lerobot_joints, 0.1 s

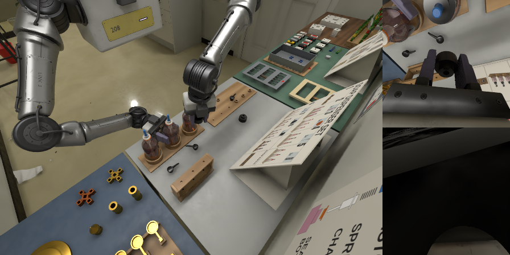R joints 49 40 -112 115 -59 -79 -66, 429 -121 68, 97 26 0, -26 97 0, 56. L joints 93 7 -111 86 99 -70 44, 501 -44 158, -6 0 -100, 53 85 -3, 34. Torso joints 374. Base. Camera 789 -329 608, -47 41 -78, 69 73 -3
{"right_j1.pos": 48.7, "right_j2.pos": 40.3, "right_j3.pos": -111.9, "right_j4.pos": 114.8, "right_j5.pos": -58.6, "right_j6.pos": -79.2, "right_j7.pos": -66.0, "right_grip.pos": 59, "left_j1.pos": 93.1, "left_j2.pos": 6.5, "left_j3.pos": -111.1, "left_j4.pos": 85.5, "left_j5.pos": 98.8, "left_j6.pos": -70.4, "left_j7.pos": 44.2, "left_grip.pos": 36, "t1.pos": 374.3, "forward.pos": 0.0, "left.pos": 0.0, "turn_left.pos": 0.0}

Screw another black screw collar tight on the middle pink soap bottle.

{"right_j1.pos": 48.8, "right_j2.pos": 40.4, "right_j3.pos": -111.9, "right_j4.pos": 114.9, "right_j5.pos": -58.5, "right_j6.pos": -79.2, "right_j7.pos": -66.0, "right_grip.pos": 49, "left_j1.pos": 95.7, "left_j2.pos": 4.5, "left_j3.pos": -111.2, "left_j4.pos": 88.0, "left_j5.pos": 100.1, "left_j6.pos": -70.4, "left_j7.pos": 71.5, "left_grip.pos": 26, "t1.pos": 373.5, "forward.pos": 0.0, "left.pos": 0.0, "turn_left.pos": 0.0}
